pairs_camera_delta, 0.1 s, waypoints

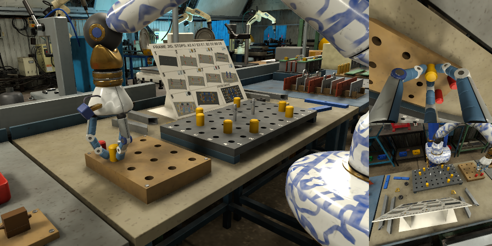R -152 63 642, 2 96 29, -70 -19 69, 18, tips 0 -17 146, 16 10 146, -13 8 146. Base. Camera 298, -2 -96 -29

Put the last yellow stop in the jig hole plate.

position x=-2 y=-35 z=-10 rotation rx=+0.3 ry=+0.0 rz=+0.0 grip=-14 thumb thumb_x=+0 thumb_y=+16 thumb_z=-8 index index_x=-21 index_y=-12 index_z=-12 middle middle_x=+18 middle_y=-10 middle_z=-11 | base forward=+0 left=+0 turn_left=+0.1
